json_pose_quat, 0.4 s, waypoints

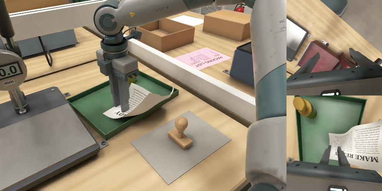R 381 -620 16, 0 0 -100, -78 62 0, 27. L 677 -79 245, 0 0 -100, 0 100 0, 128. Camera 213 -121 409, 16 -81 -57, -98 -17 -3
{"right": {"position": [0.381, -0.620, 0.016], "rotation": [0.002, -0.435, 0.900, 0.001], "gripper": 0.027}, "left": {"position": [0.677, -0.079, 0.245], "rotation": [0.002, 0.000, -1.000, -0.001], "gripper": 0.128}}

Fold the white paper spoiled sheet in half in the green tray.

{"right": {"position": [0.367, -0.630, 0.014], "rotation": [0.001, -0.330, 0.944, 0.001], "gripper": 0.032}, "left": {"position": [0.677, -0.080, 0.245], "rotation": [0.001, 0.000, -1.000, 0.000]}}
